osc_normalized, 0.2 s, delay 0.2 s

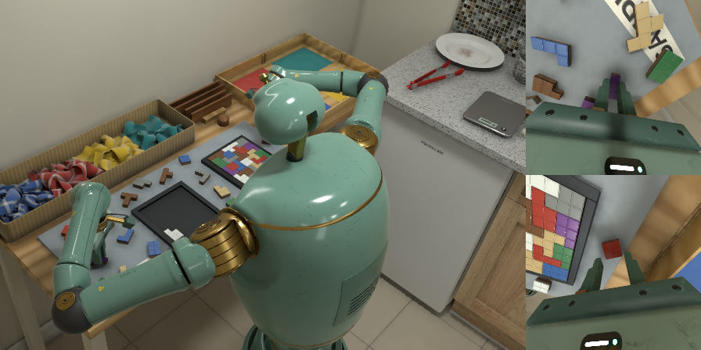R 492 -390 47, 0 0 -100, 62 -79 0, 39. L 450 319 34, 0 0 -100, -52 85 0, 15. Base. Camera -439 812 1215, 46 -59 -67, -73 -67 9

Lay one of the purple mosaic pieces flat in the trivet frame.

[0.000, 0.000, 0.000, 0.000, 0.000, 0.000, 0.29, -0.004, -0.019, 0.066, 0.000, 0.003, 0.055, 0.78, 0.000, 0.000, 0.000]
